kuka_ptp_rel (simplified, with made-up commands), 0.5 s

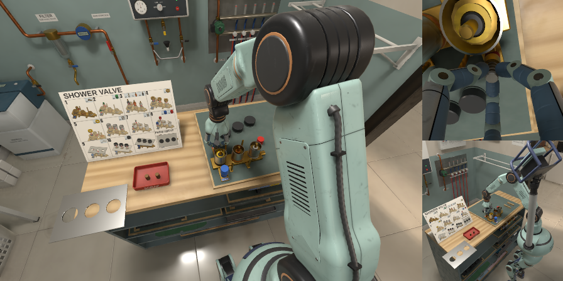R joints -4 26 105 -1 42 -37, 471 32 77, -1 0 -100, 76 65 -1, 11, tips 0 -14 146, 11 6 146, -12 7 146. Torso joints 285. Base. Head -17 52. Camera 44 188 669, 59 -18 -78, -30 -96 0

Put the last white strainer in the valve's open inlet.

PTP_REL {A1 0.00, A2 0.89, A3 0.16, A4 -0.01, A5 -1.05, A6 0.01}
GRIP(0.0)
SET_thumb({thumb_x 0.0, thumb_y -1.9, thumb_z 0.5})
SET_index({index_x 2.6, index_y 1.9, index_z 1.6})
SET_middle({middle_x -3.0, middle_y 1.9, middle_z 2.0})
